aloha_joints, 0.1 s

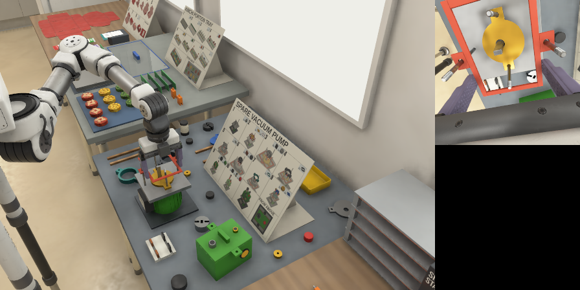R joints -58 105 91 135 80 79 15, 576 -57 190, 0 0 -100, 100 0 0, 99. Torso joints 683. Base. Camera 314 -945 953, 36 71 -60, 88 -48 -3
[-1.017, 1.826, 1.584, 2.352, 1.394, 1.381, 0.255, 0.90, 0.683, 0.000, 0.000, 0.000]

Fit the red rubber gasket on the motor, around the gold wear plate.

[-1.010, 1.809, 1.629, 2.356, 1.438, 1.362, 0.246, 0.85, 0.683, 0.000, 0.000, 0.000]
